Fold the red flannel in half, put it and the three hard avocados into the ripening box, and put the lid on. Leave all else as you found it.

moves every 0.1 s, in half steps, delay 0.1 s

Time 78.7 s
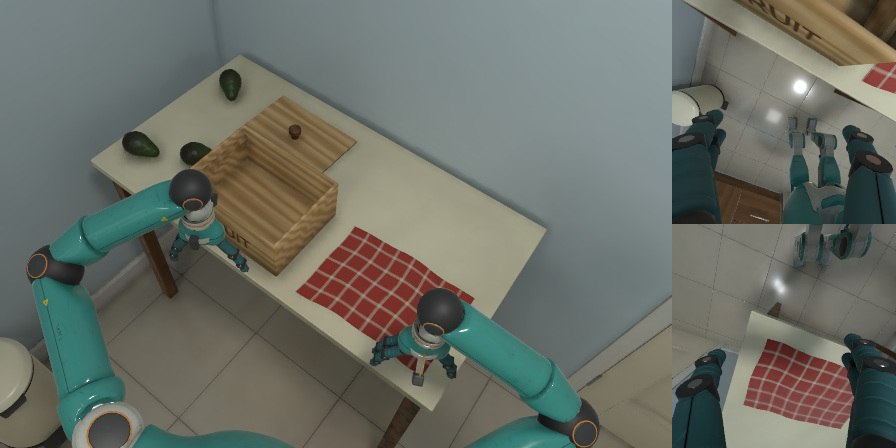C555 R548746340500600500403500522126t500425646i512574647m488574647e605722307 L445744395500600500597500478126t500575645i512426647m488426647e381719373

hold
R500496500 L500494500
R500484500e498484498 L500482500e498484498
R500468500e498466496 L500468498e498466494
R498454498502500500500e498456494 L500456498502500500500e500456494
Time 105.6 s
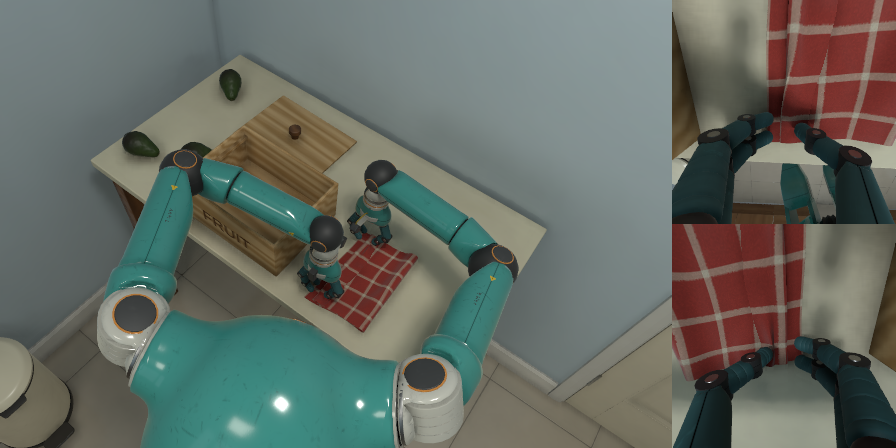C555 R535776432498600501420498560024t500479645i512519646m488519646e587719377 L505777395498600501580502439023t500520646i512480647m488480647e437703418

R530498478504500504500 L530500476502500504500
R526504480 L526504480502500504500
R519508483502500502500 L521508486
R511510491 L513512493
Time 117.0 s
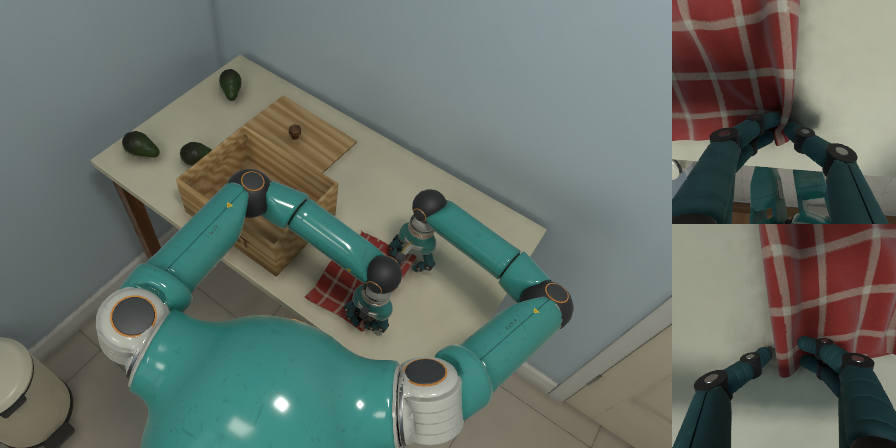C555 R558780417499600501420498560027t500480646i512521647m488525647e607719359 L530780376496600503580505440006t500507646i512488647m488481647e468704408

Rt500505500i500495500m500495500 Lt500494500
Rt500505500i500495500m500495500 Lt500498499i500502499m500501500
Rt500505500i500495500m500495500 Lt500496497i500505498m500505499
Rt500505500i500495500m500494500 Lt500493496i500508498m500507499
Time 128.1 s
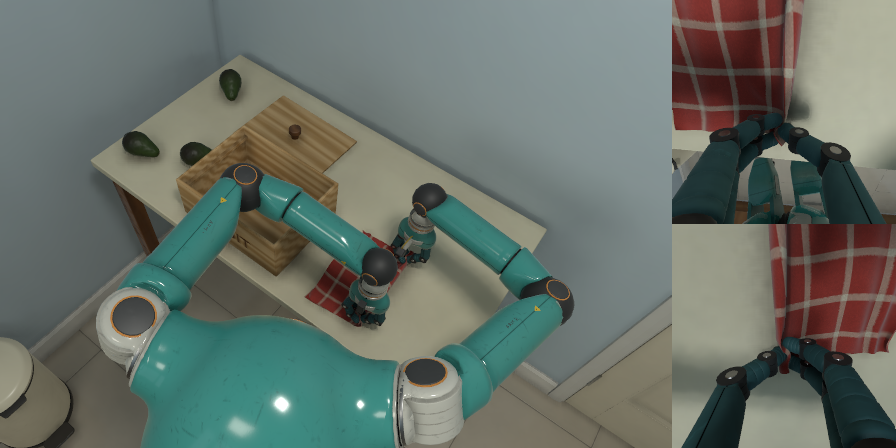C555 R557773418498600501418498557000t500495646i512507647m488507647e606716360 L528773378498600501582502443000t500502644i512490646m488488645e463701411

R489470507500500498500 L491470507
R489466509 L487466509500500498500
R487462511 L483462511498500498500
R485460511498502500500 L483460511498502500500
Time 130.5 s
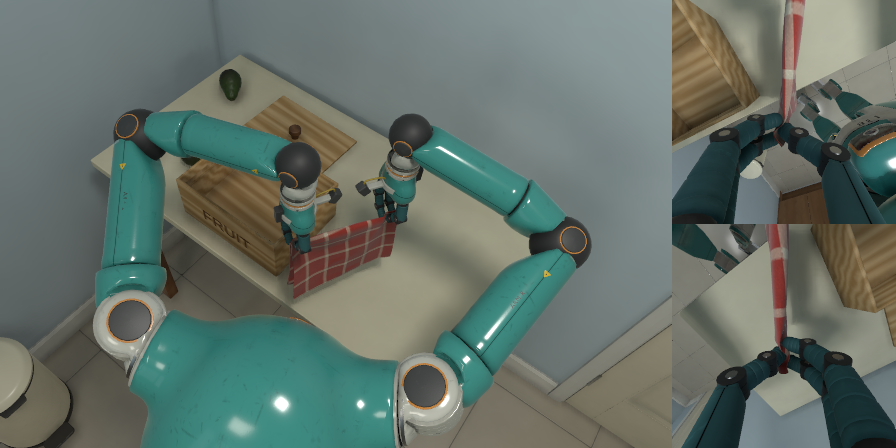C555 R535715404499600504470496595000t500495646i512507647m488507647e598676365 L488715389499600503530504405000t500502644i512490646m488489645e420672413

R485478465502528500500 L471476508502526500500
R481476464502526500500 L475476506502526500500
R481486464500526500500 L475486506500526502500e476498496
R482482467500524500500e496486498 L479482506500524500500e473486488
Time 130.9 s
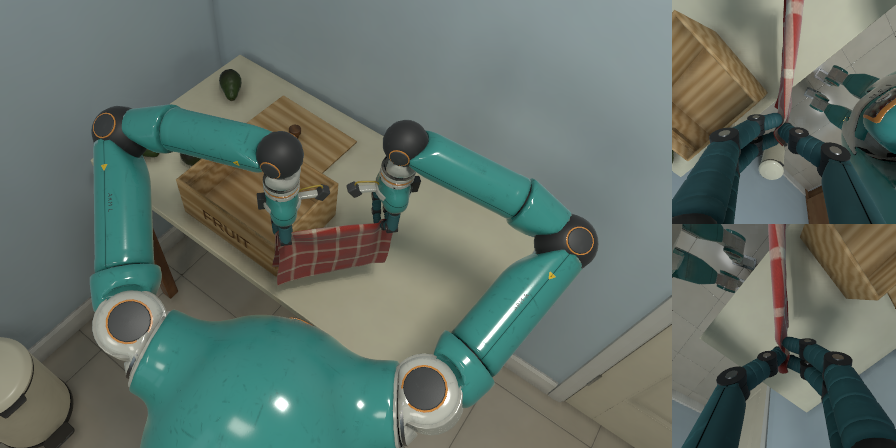C555 R532711397499600505487495599000t500495646i512506647m488507647e597671363 L483711391499600505513505401000t500502644i512490646m488489645e414670411

R484484469500522500500 L481484507502522500500e471480486
R484486469500522500500 L483488507502522500500
R484486469502522500500 L487488507502522500500
R486492473500520500500 L487494507500520500500
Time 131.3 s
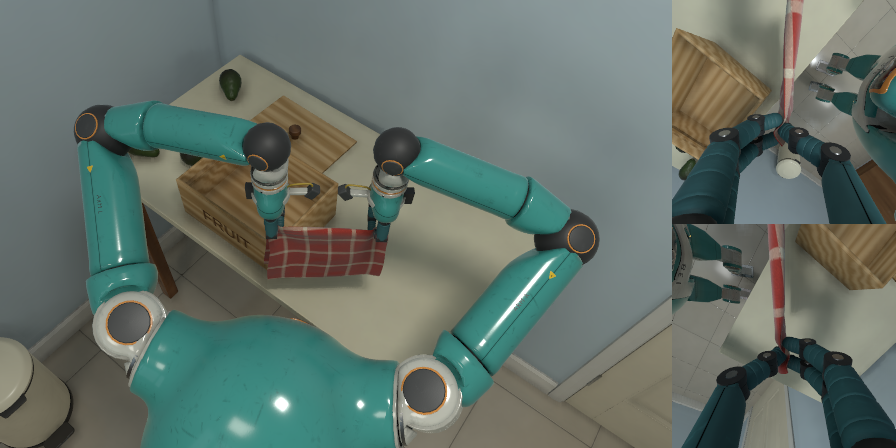C555 R528707390501600506505494600000t500495646i512506647m488507647e596668363 L479708392501600506496506400000t500502644i512490646m488489645e409668409

R486494475500518500500 L490494505500516500500
R486494477500516500500 L490494505502516500500
R488496479500514500500 L492494503502514500500e488494493
R489498483500512500500e494488498 L494496502500512500500
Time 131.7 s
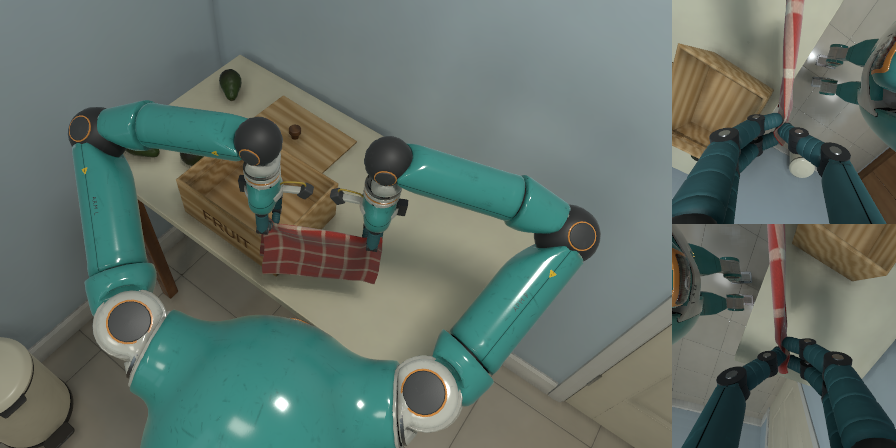C555 R525705384502600507518493598000t500495646i512506647m488507647e594665363 L477706394501600507482507402000t500502644i512490646m488489645e406668409

hold
R498498498 L500498502
R500504500
R500500500
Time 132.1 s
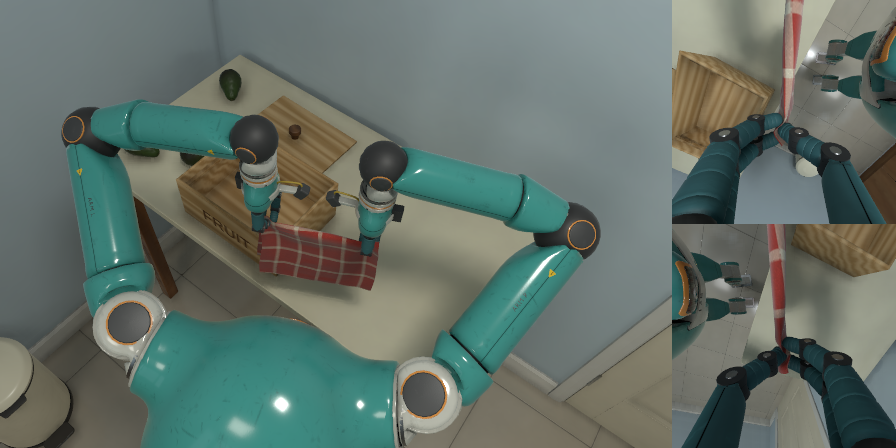C555 R524706382502600507522493597000t500495646i512506647m488507647e594664362 L476706394502600506479506403000t500502644i512490646m488489645e405668408

hold
hold
hold
hold
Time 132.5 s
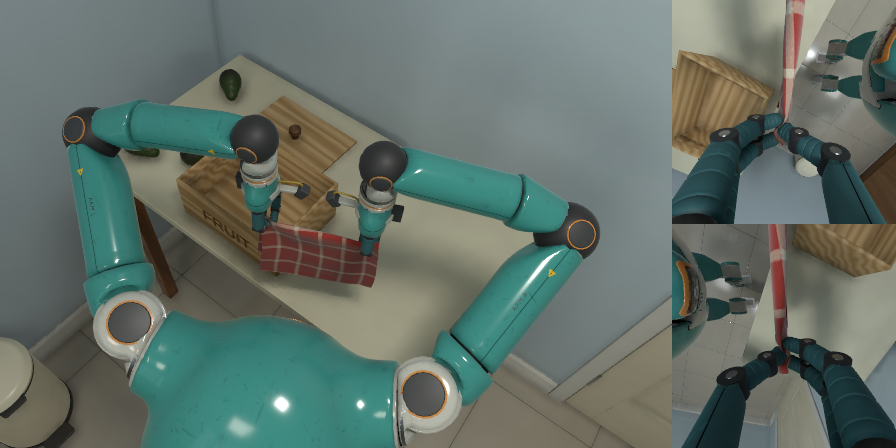C555 R524705382502600506522493597000t500495646i512506647m488507647e594664362 L476706394502600506479507403000t500502644i512490646m488489645e406668408

hold
hold
hold
hold
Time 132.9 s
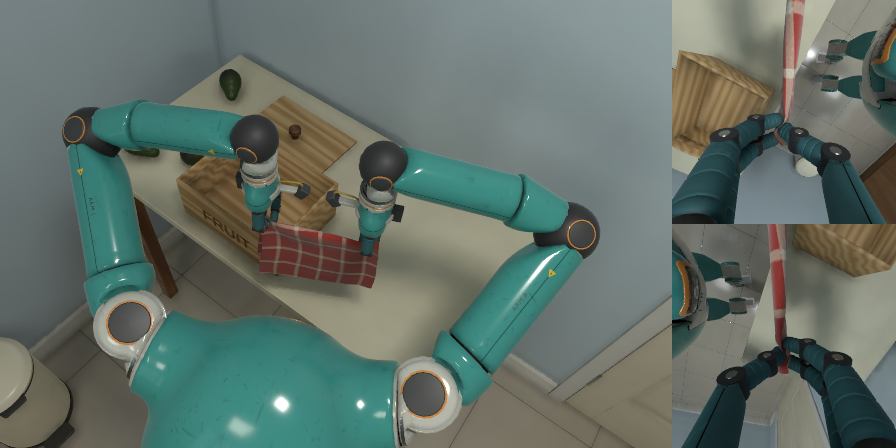C555 R524705382502600506522493597000t500495646i512506647m488507647e594664362 L476706394502600506479507403000t500502644i512490646m488489645e406668408

hold
hold
hold
hold
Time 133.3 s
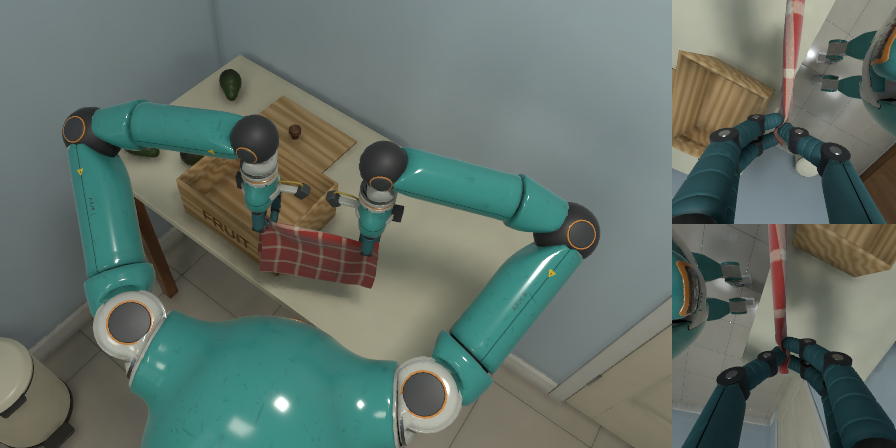C555 R524705382502600506522493597000t500495646i512506647m488507647e594664362 L476706394502600506479507403000t500502644i512490646m488489645e406668408

hold
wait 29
B500501499
B501503498
B502507496
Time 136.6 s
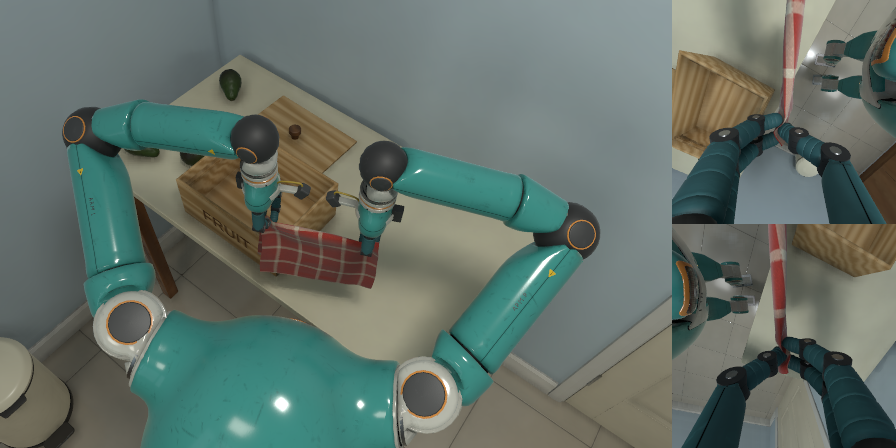C555 R524705382502600506522493597000t500495646i512506647m488507647e594664362 L476706394502600506478507403000t500502644i512490646m488489645e405668409

B504511494
B506514491
B507517489
B508520487
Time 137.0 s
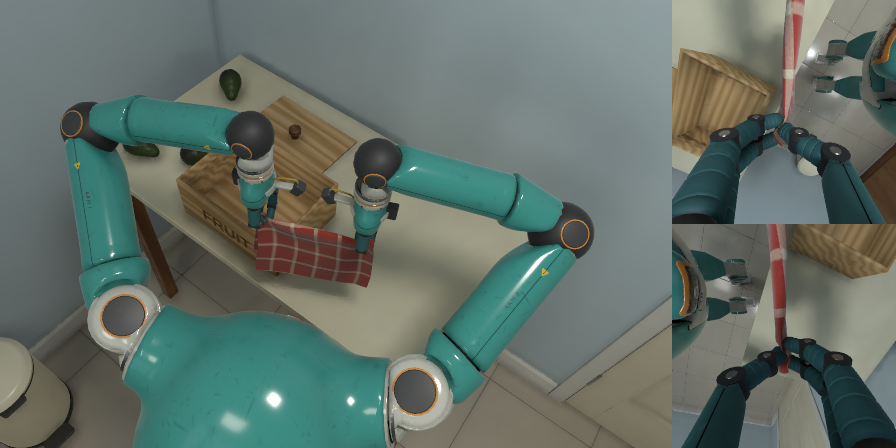C555 R521705385502600506524493597000t500495646i512506647m488507647e590664363 L473706397502600506476507403000t500502644i512490646m488489645e403668414

B509522485
L498500500 B510525484
B511528482
B512530481
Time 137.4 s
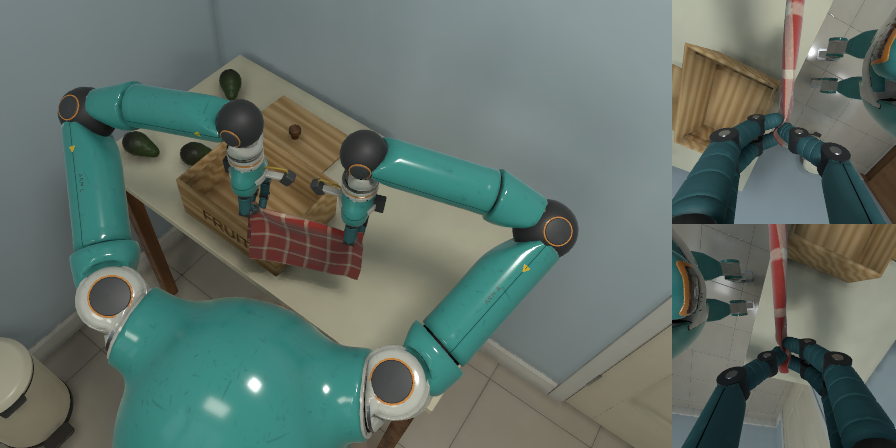C555 R516705389502600506529493596000t500495646i512506647m488507647e583664364 L469706404502600506472507404000t500502644i512490646m488489645e399668425

B513532479
B514534478
B514535477
B515536477
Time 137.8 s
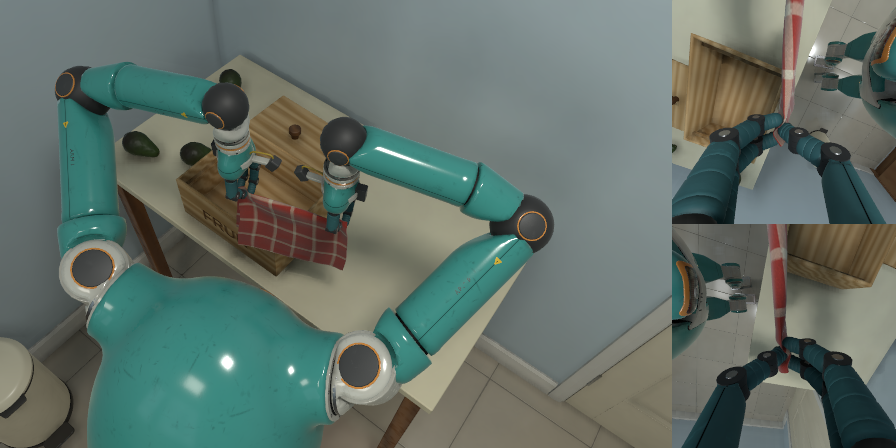C555 R508705396503600506535493593000t500495646i512506647m488507647e573664367 L462706413502600506466507406000t500502644i512490646m488489645e394668439

B515537476
B516538475
B516538475
B515538476
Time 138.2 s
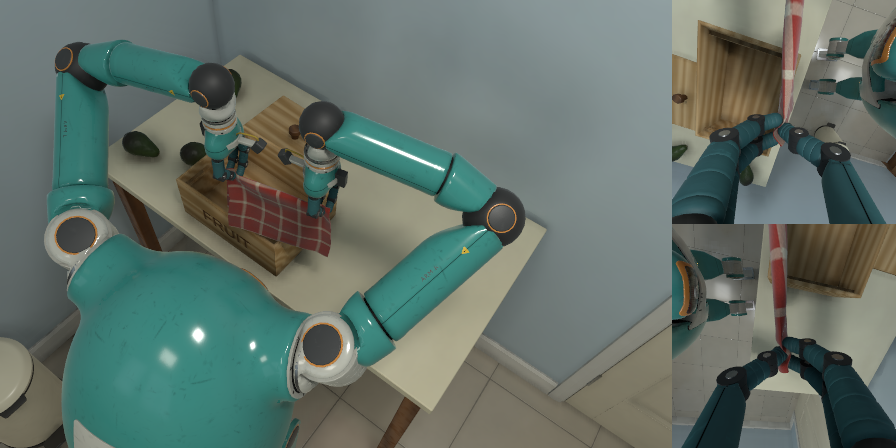C555 R500705404503600506542493591000t500495646i512506647m488507647e563664370 L456706425503600506459507409000t500502644i512490646m488489645e389668456

B515537476
B515537476
B515536476
B515535477
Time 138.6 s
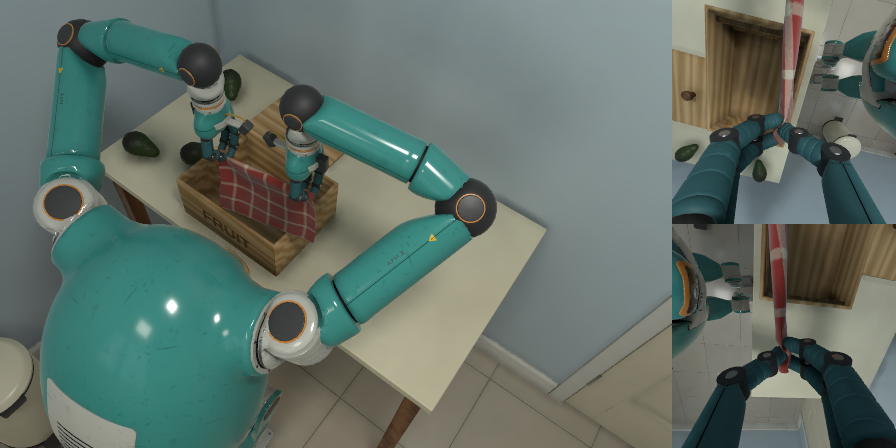C555 R493705413504600506548493587000t500495646i512506647m488507647e553664374 L450706437503600506452507412000t500502644i512490646m488489645e386668473

B514534478
B513532480
B512530481
B511528482
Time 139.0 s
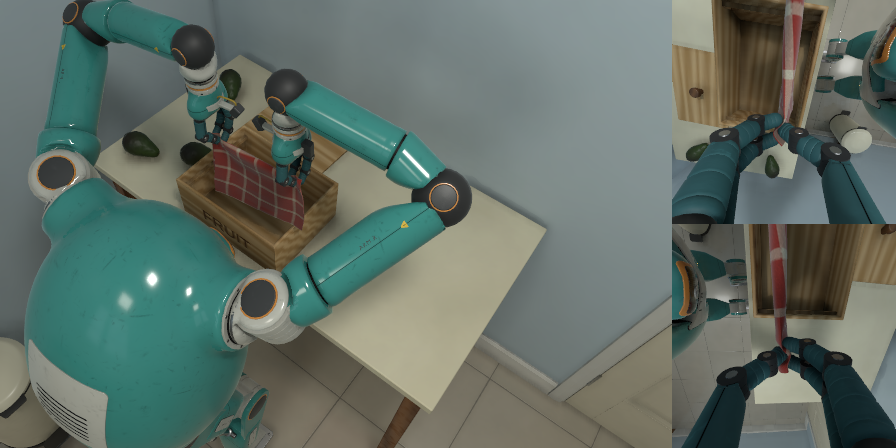C555 R487705421504600505554493584000t500495646i512506647m488507647e545664379 L446706448504600505446506416000t500502644i512490646m488489645e385668488

B510525483
B509522485
B508520488
B506517490
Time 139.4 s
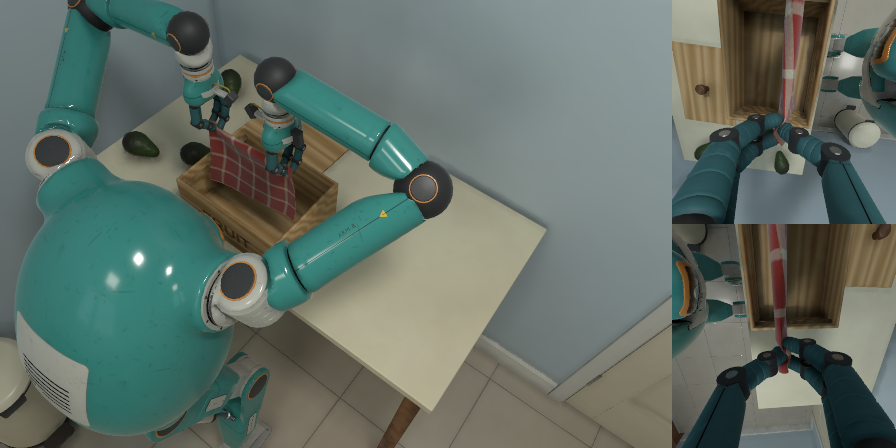C555 R483705428504600505558493581000t500495646i512506647m488507647e539664382 L443706457504600505442506419000t500502644i512490646m488489645e384668498

B505513491
B504510493
B503507496
hold
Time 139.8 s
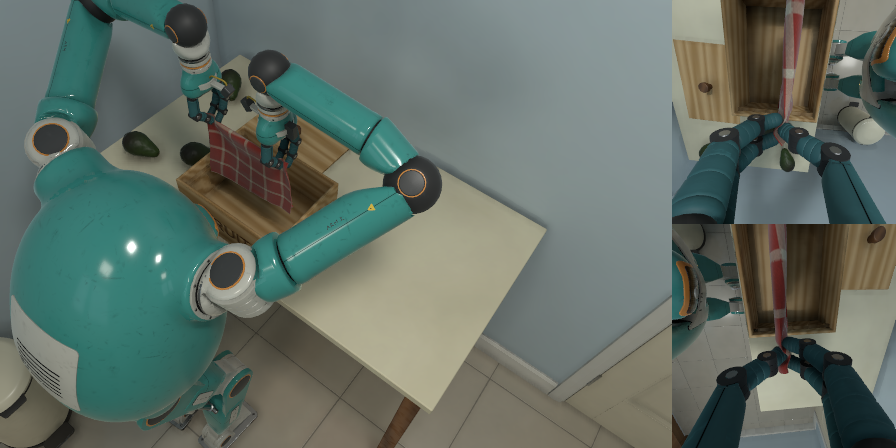C555 R481705431504600505560493580000t500495646i512506647m488507647e536664384 L442706461504600505440506420000t500502644i512490646m488489645e384668503

hold
hold
hold
hold
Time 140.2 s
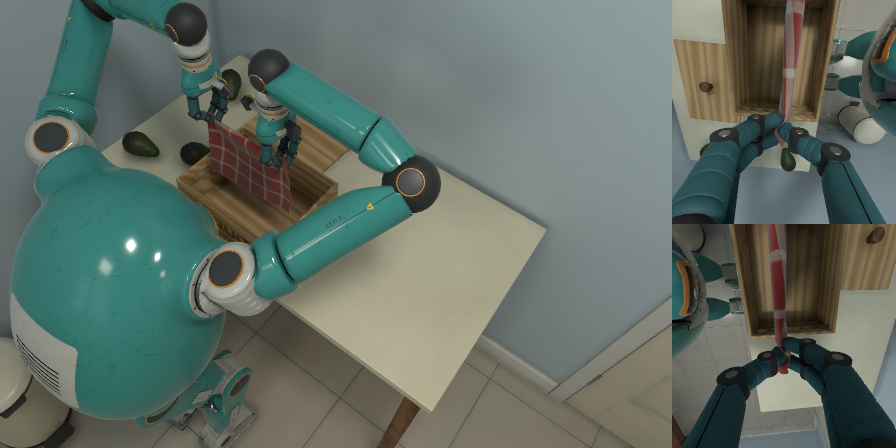C555 R481705431504600505560493580000t500495646i512506647m488507647e536664384 L442706461504600505440507420000t500502644i512490646m488489645e384668503

hold
hold
hold
hold
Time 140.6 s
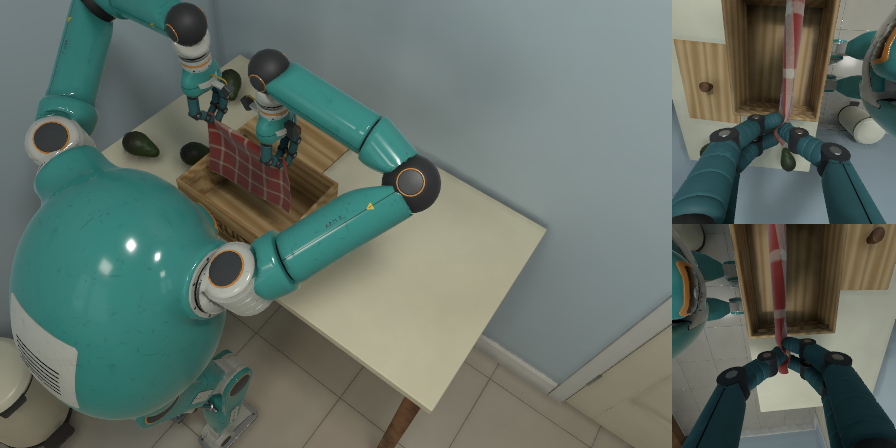C555 R481705431504600505560493580000t500495646i512506647m488507647e536664384 L442706461504600505440507420000t500502644i512490646m488489645e384668503

hold
hold
hold
hold
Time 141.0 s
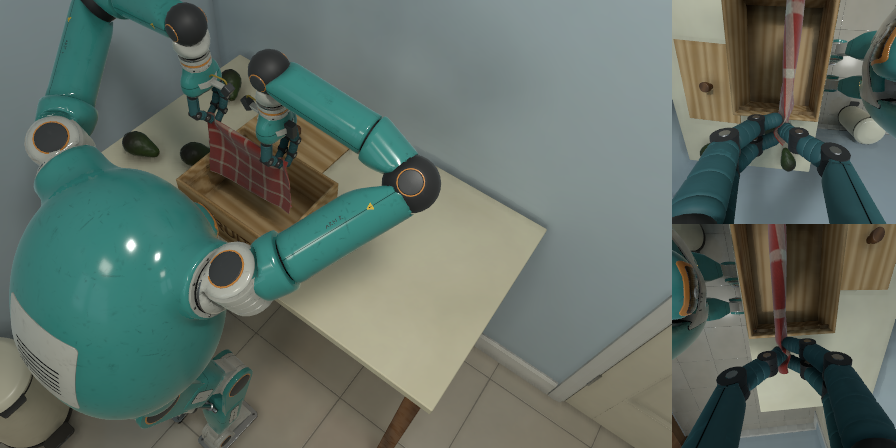C555 R481705431504600505560493580000t500495646i512506647m488507647e536664384 L442706461504600505440507420000t500502644i512490646m488489645e384668503

hold
hold
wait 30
R502500502 L502500502
R509502515500502502500 L511500513500502502500
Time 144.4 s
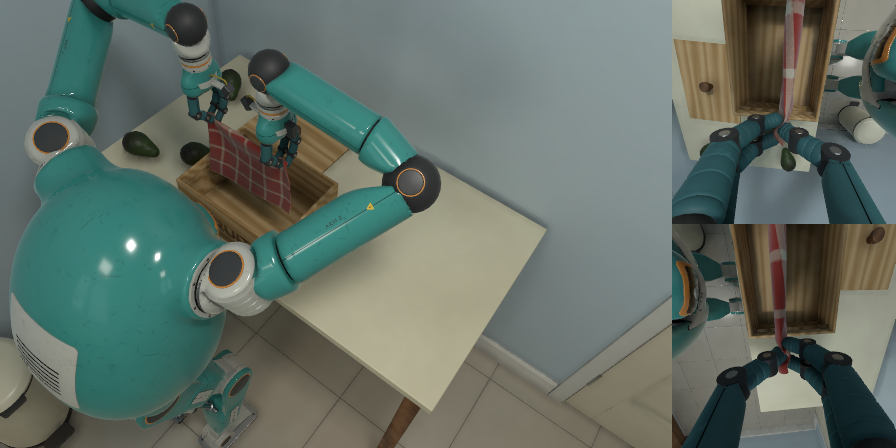C555 R481705431504600505560493580000t500495646i512506647m488507647e536664384 L442706461504600505440507420000t500502644i512490646m488489645e384668503

R518504527498502502500 L520500528498504502500e500500500
R525504540498502502500 L527500540496504502500e494494498
R528502548498502502500 L528502548498502502500
R530504550496500504500 L530506552498500504500
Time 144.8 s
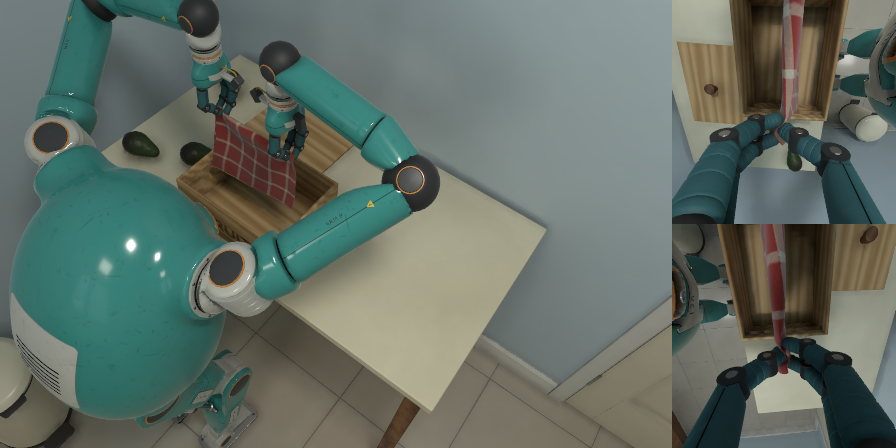C555 R486706439503600503562496579000t500495646i512506647m488507647e537666387 L447706469502600503438504421000t500502644i512490646m488489645e384668504

R530504552 L532508551
R530514548498500502500 L533516547496500502500e510510503
R529522540496500502500 L529522542496500502500e506504500
R524532532498500502500 L525530534498500502500e508500499
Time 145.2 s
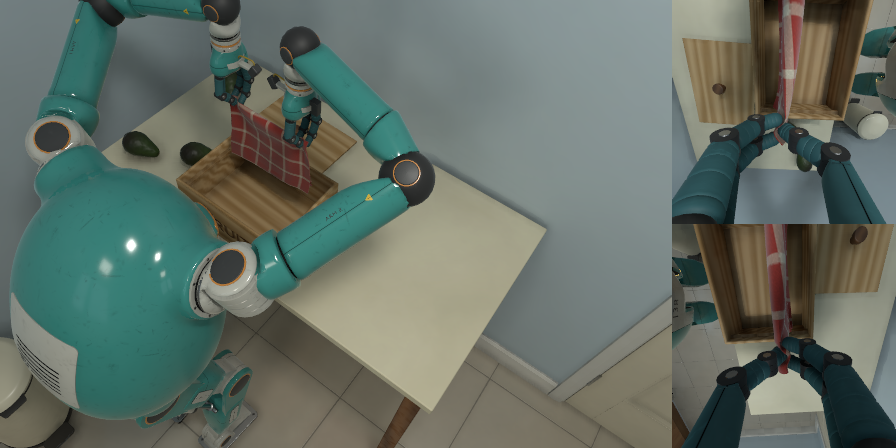C555 R492709450500600500561500579000t500495646i512506647m488507647e536670392 L454709480500600500438500421000t500502644i512490646m488489645e386671504

R520544526498500504500 L520540526498500502500
R513550517498500504500 L513548517498500502500
R507558513496500502500 L507558513496500502500
R503558508498500502500 L505560508496500502500
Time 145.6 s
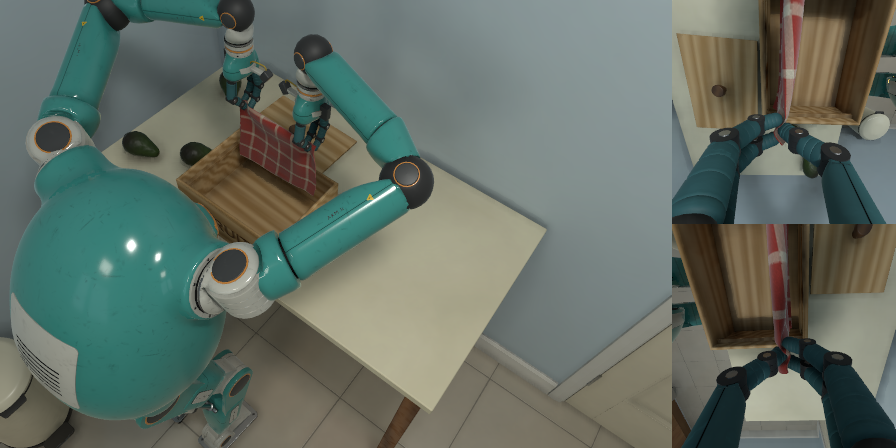C555 R496720454498600497561503579000t500495646i512506647m488507647e537676395 L457720484498600497438497421000t500502644i512490646m488489645e388675506

R504556504498500502500 L506558506498500504500e504522506
R504554504498500502500 L508552505498500504500
R502550504496500504500 L506548502496500502500
R500544502e504516502 L502544502496500502500
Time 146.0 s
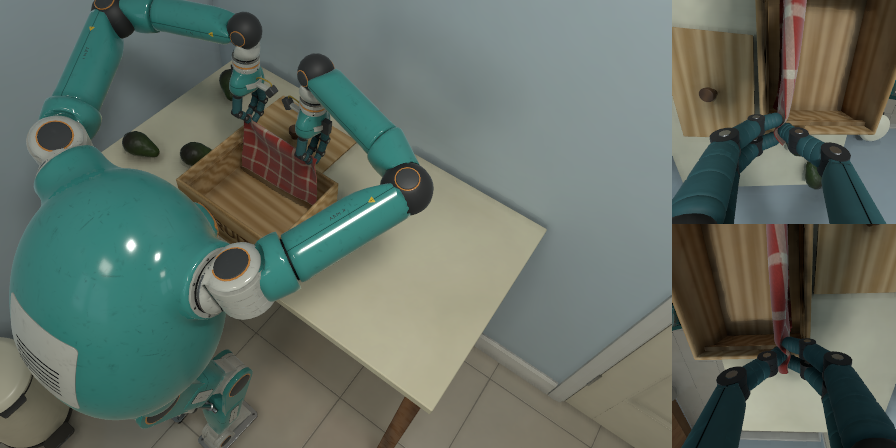C555 R496732455496600495561507579000t500495646i512506647m488507647e539683396 L459732485496600495438493421000t500502644i512490646m488489645e389681507

R500536500498500502500 L498536500498500502500
R494528494498500504500 L492530493498500502500
R489526487496500504500 L489524487496500502500
R485528483 L485526483496500504500
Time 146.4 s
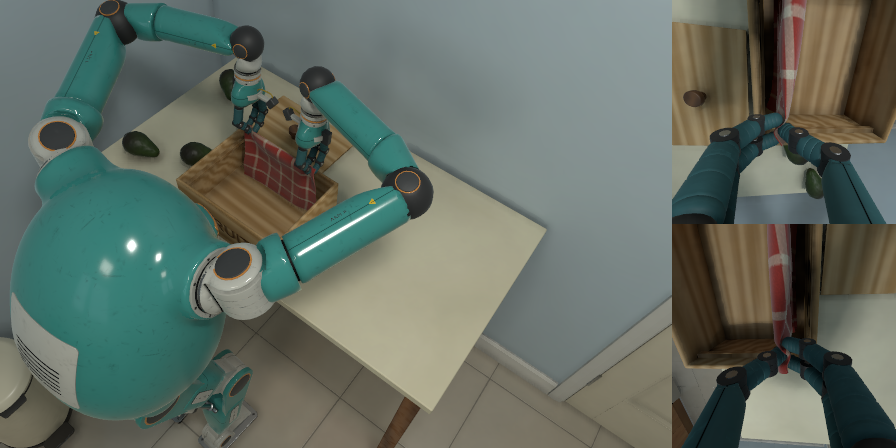C555 R495739454494600492561510579000t500495646i512506647m488507647e539685396 L457739484494600492439490422000t500502644i512490646m488489645e389685508

R482528479496500504500 L482528479496500504500
R480528476496500504500 L482530475496500504500
R480530474496502504500 L482532473
R478534474496500504500 L478536470496500504500
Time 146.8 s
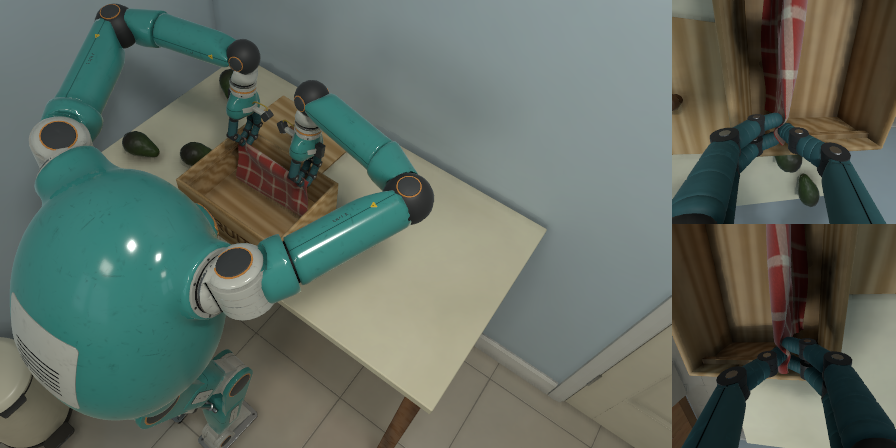C555 R491745448491599489561514578000t500495646i512506647m488507647e540689395 L453746478492599490439487422000t500502644i512490646m488489645e388688509

R478538472496500504500 L476538470494500504500
R476540470494500504500 L476538470494500504500
R480536472494500504500 L476536470496500504500
R487522483496500504500 L483522481496500504500
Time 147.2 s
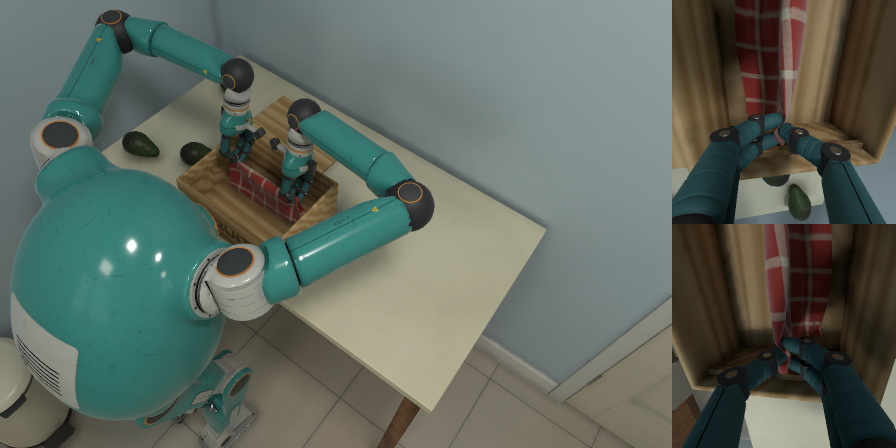C555 R486754442489598485560518578000t500495646i512506647m488507647e541693394 L448754471489598486439482423000t500502644i512490646m488489645e386692510

L494506494
L500500500
hold
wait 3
L502500502
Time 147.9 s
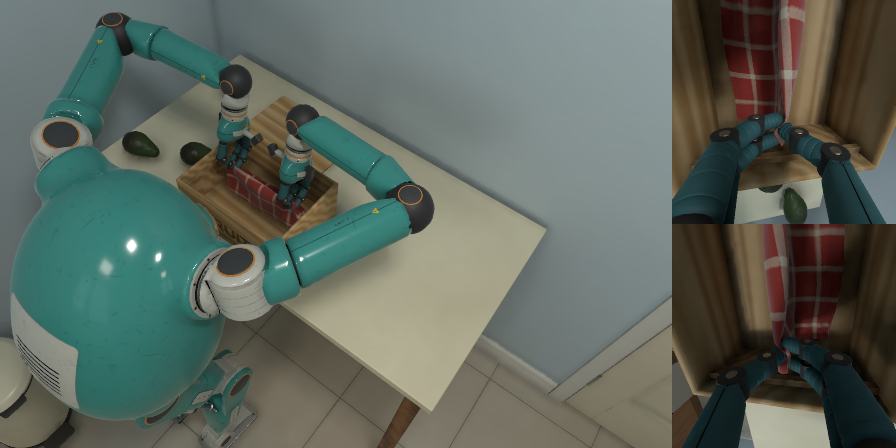C555 R485755441488598485560519577000t500495646i512506647m488507647e541694394 L447755470488598485439480423000t500502644i512490646m488489645e386693510

hold
hold
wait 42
R491518485498500502500 L489518487498500502500
R480536472496500504500 L478536474496500504500
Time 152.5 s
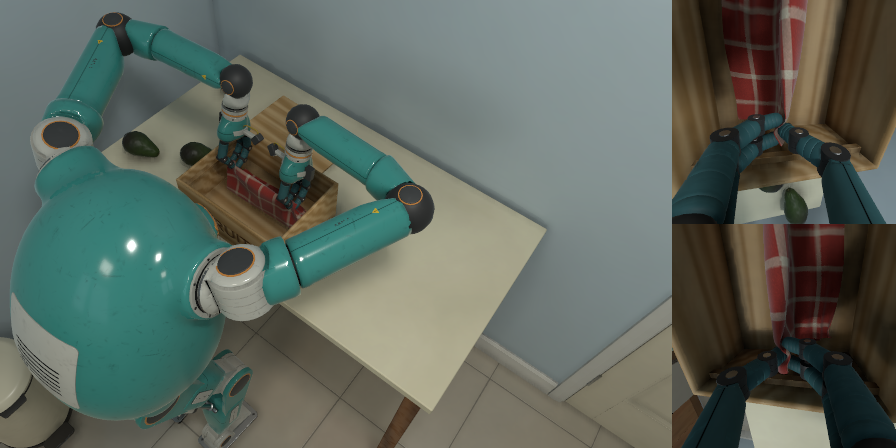C555 R485755441488598485560519577000t500495646i512506647m488507647e542695394 L447755471488598485440480423000t500502644i512490646m488489645e386694510

R476542468496500504500 L474542470496500504500
R476538468496500504500 L476538472496500504500
R478538468496500504500 L478538472496500504500
R480536472496500504500 L478536472496500502500
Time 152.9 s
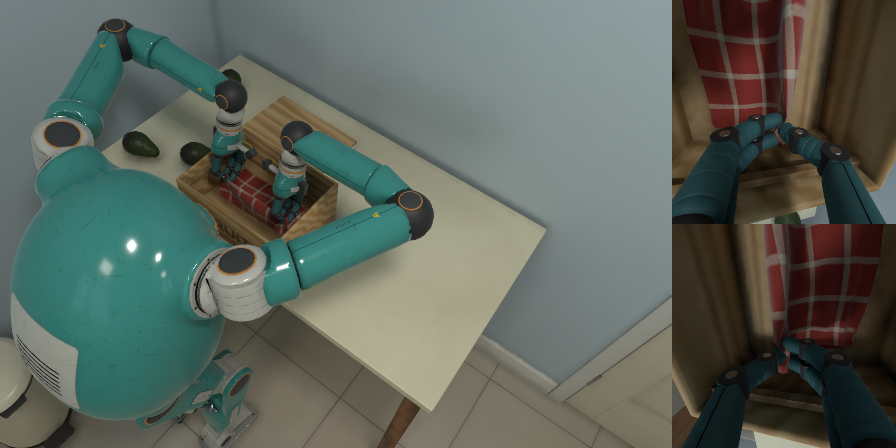C555 R480764434485597481560524577000t500495646i512506647m488507647e542701393 L442764464485597481440476424000t500502644i512490646m488489645e386699510

R484534477e500514498 L480534474
R486530479 L484530479
R487526483 L487524485
R491522489 L491522489
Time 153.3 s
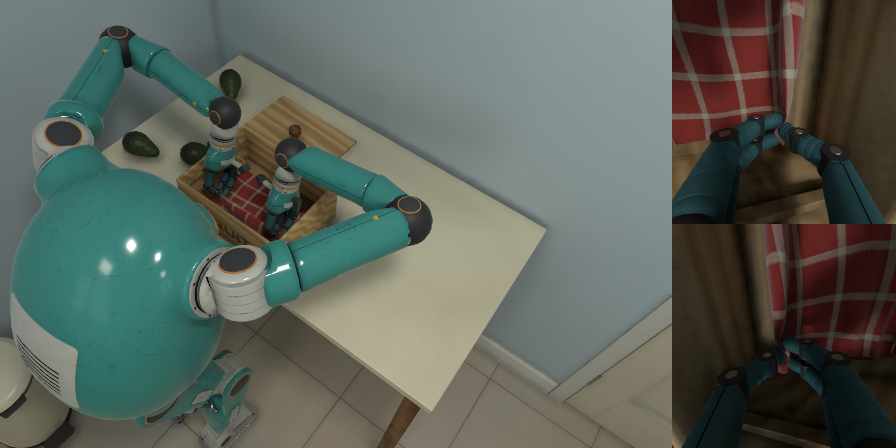C555 R476771429484597480559526576000t500495646i512506647m488507647e542704393 L438771459484597480440475424000t500502644i512490646m488489645e385703510

R494514496 L494514494
R496510498 L498508498
L500504500
hold
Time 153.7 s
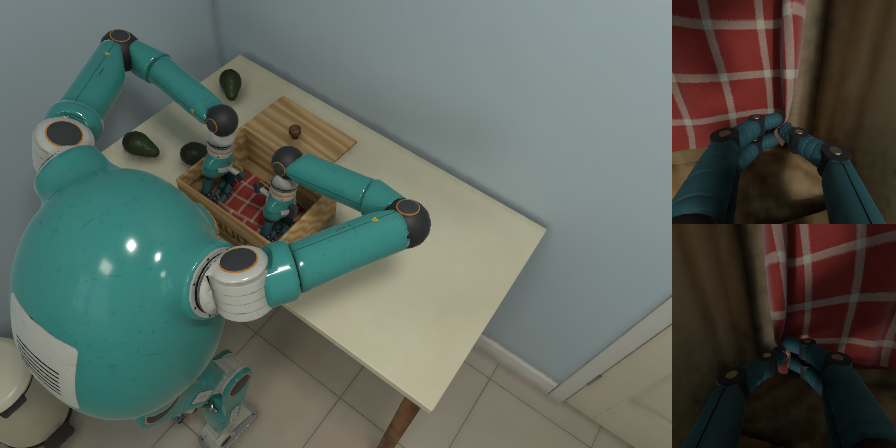C555 R475774428484597480559526576000t500495646i512506647m488507647e542705394 L437774458484597480440475424000t500502644i512490646m488489645e385705510

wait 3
Rt500521488i500483492m500483492 Lt500483490i500516493m500510496
Rt500510493i500492495m500492495 Lt500494495i500508496m500504498
Rt500493498i500507499m500506499 Lt500510500i500496500m500495501
Rt500483500i500514500m500513500 Lt500520501i500489500m500491502
Rt500481500i500516500m500515500 Lt500521502i500487501m500489502
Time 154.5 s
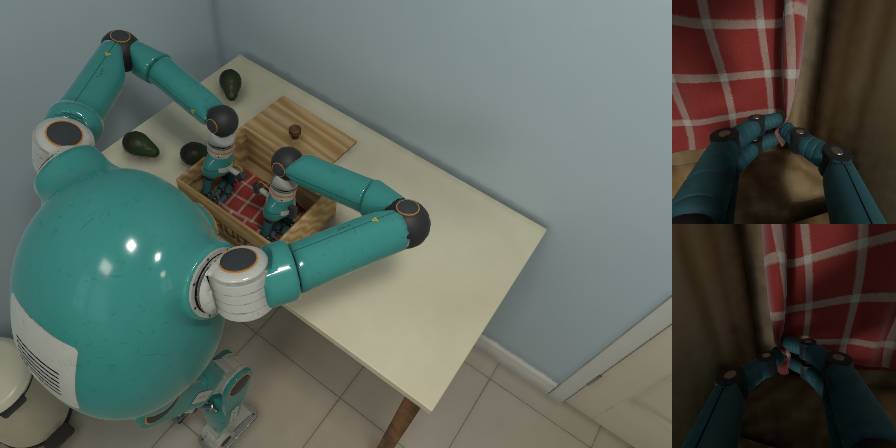C555 R475774428484597480559526576000t500493644i512508646m488509646e542705394 L437774458484597480440475424000t500506644i512490646m488487645e385705510

Rt500486501 Lt500514501m500493501
Rt500495500i500505500m500505500 Lt500505500i500496500
Rm500501500 Li500499500
Rt500501500 Lt500499500
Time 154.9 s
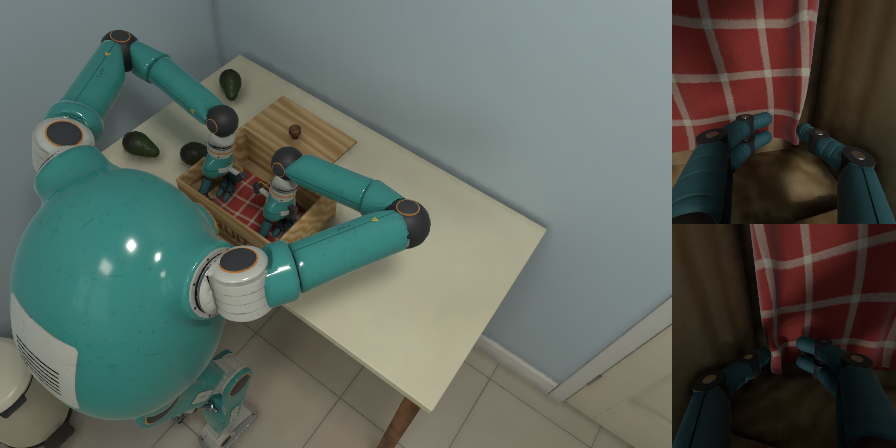C555 R475774428484597480559526576028t500477645i512522646m488522646e542705394 L437774458484597480440475424027t500522645i512479646m488479646e385705510

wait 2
R502488502 L502486502
R506474506502500498500 L506472504502500500500
R507460511504500496500 L507458509504500498500
R509450511504500496500 L509448511504500496500
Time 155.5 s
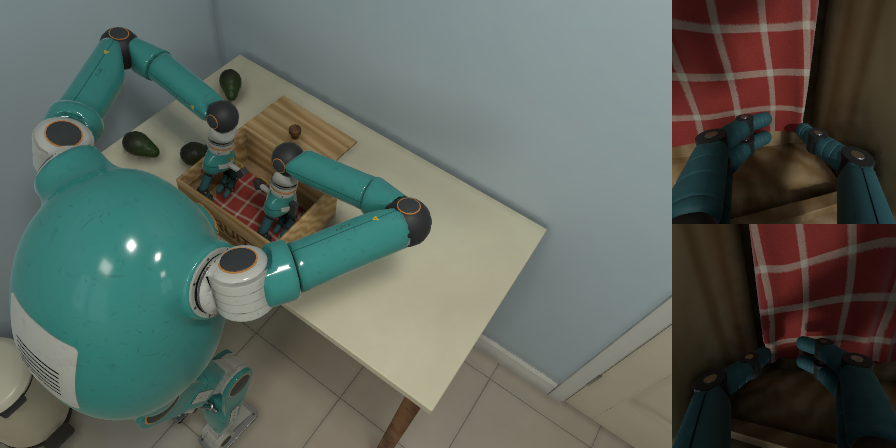C555 R476769429485597481560524577027t500477645i512522646m488522646e542702393 L438768459485597481440476424026t500522645i512479646m488479646e385701510

R511440513504500496500 L509440513504498496500
R509436513504500496500 L511436513504498496500
R511432513506498494500 L513432513506496494500e496452496
R511430509509498493500 L511430515508494495500
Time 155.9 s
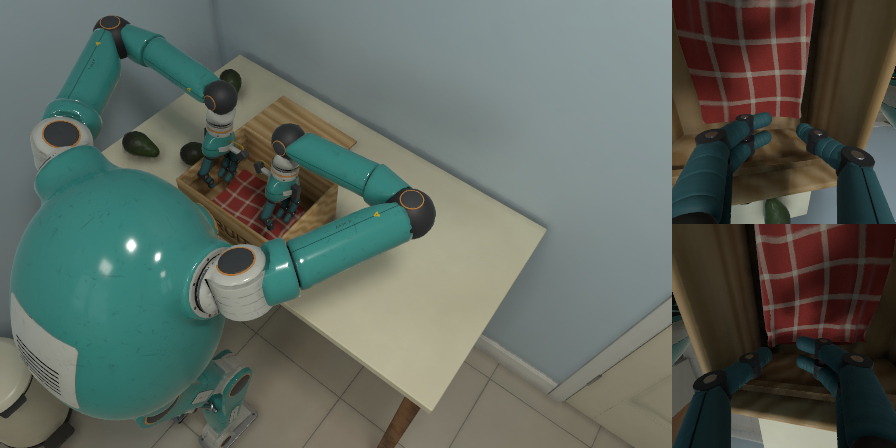C555 R478755432489598485560518578027t500478645i512522646m488522646e542694392 L440754462489598485441481422026t500522645i512479646m488479646e384693510

R512428507509498493500 L509430517508494495500
R508432507508498495500 L507434517508494495500
R508438505506498494500 L507440515508494495500
R506444502506496494500e495460492 L507446513506494494500
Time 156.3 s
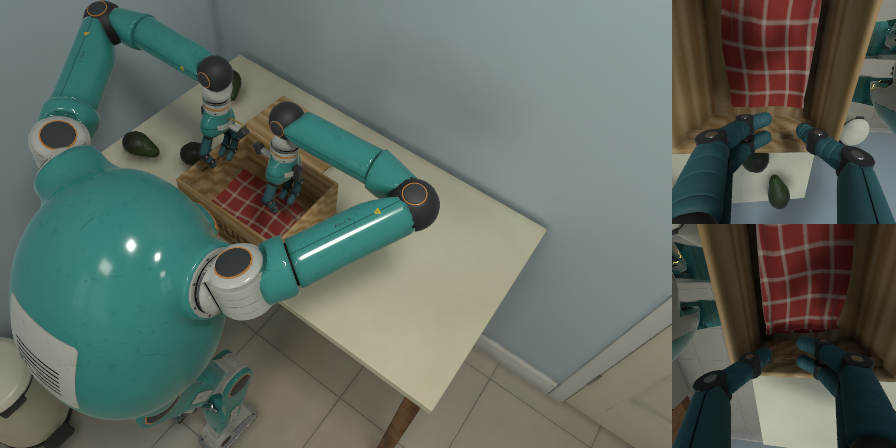C555 R481740433494599492559510580027t500478645i512522646m488522646e542684390 L442740465494599491444489418026t500522645i512479646m488479646e382684509

R504454502504498496500 L505458510506496496500
R504466500502500496500 L504468506504498498500
R504482500502500498500 L502484504
hold
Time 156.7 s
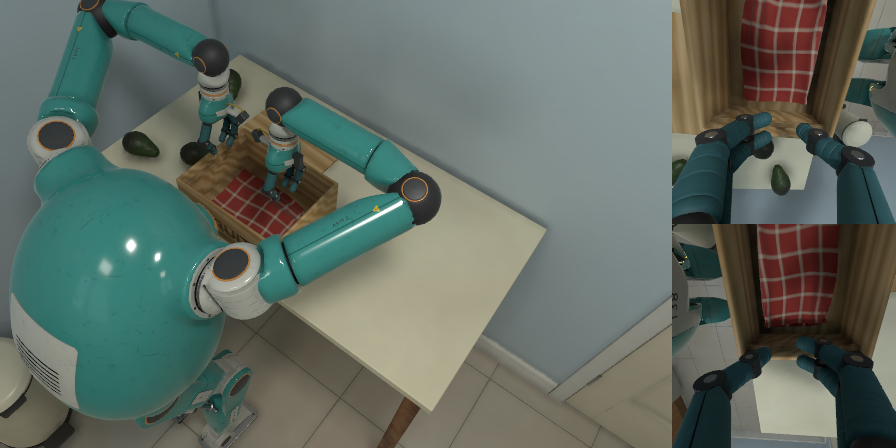C555 R482732434496600495559507581027t500478645i512522646m488522646e541679389 L443733467496600494446493416026t500522645i512479646m488479646e381680508

L500500500
hold
R500500498t500495500i500504500m500504500 L498500502t500505500i500496500m500496500
R509500489500496500500t500487500i500513500m500513500 L491498509502496498500t500513500i500487500m500487500
R520498477502494498500t500481500i500519500m500519500 L485494519502494498500t500521500i500479500m500479500
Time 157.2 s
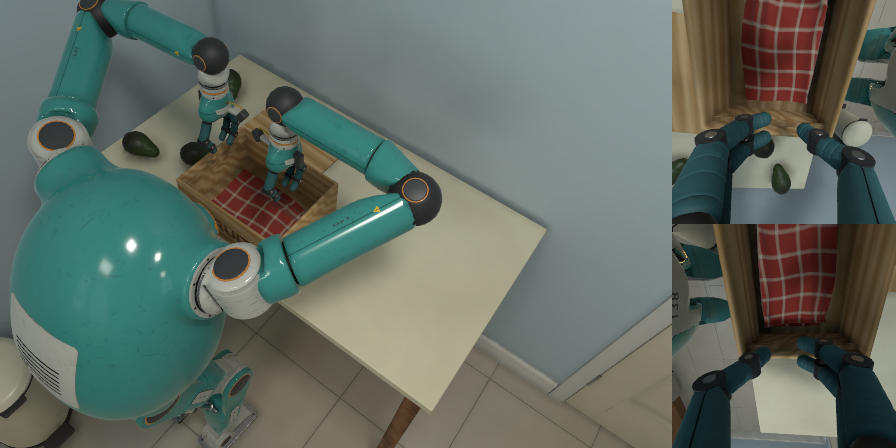C555 R482732433496600495558507581035t500473646i512525647m488525646e541679387 L442732468496600494446493416035t500527645i512475647m488475647e380680508

R529496466504492498500 L478494526502492498500t500526500i500474500m500474500e460492499
R535496459504492498500 L472494530504490498500t500526500i500474500m500474500
R540496455504490496500 L469494536504488498500
R544498451502488496500 L469496540504486498500
